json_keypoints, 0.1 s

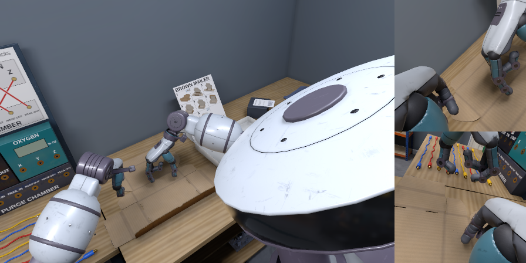R 773 -59 48, -21 5 -98, 37 93 -3, 48, tips 21 11 154, 21 105 155, 9 54 93. L 772 110 104, 5 -2 -100, -94 35 -5, 21, tips 24 -29 134, 25 -87 135, 8 -54 93. Base. Camera 16 202 808, 70 -42 -57, -56 -82 -9
{"right": {"points": [797.3, -65.1, 165.0, 760.0, -91.3, 48.8, 785.1, -27.7, 46.6], "thumb": [21.0, 10.7, 153.6], "index": [21.4, 104.9, 154.8], "middle": [8.7, 54.0, 93.1]}, "left": {"points": [765.9, 112.3, 224.2, 752.3, 117.2, 103.3, 791.0, 102.8, 105.4], "thumb": [23.9, -29.0, 133.5], "index": [25.2, -87.4, 134.8], "middle": [8.5, -54.3, 93.4]}, "base": [0.0, 0.0, 0.000]}

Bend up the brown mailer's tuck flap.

{"right": {"points": [816.9, -72.3, 166.3, 783.3, -96.8, 48.6, 818.5, -37.6, 46.4], "thumb": [20.6, 11.0, 153.6], "index": [21.2, 105.3, 154.3], "middle": [8.7, 53.8, 92.8]}, "left": {"points": [819.2, 104.1, 215.9, 802.6, 110.7, 95.5, 840.9, 94.9, 96.4], "thumb": [24.0, -28.9, 133.5], "index": [25.0, -86.8, 135.0], "middle": [8.5, -53.5, 92.9]}, "base": [0.1, 0.0, 0.000]}
